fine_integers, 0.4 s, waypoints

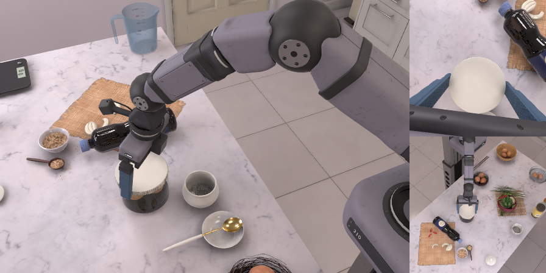R 436 -408 90, 13 -16 -98, -73 -68 1, 122. Camera 520 163 809, -27 -63 -73, -92 40 0
43600,-40846,8960,27838,-12126,2806,12234

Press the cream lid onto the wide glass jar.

43609,-40848,8962,27852,-12148,2725,12800
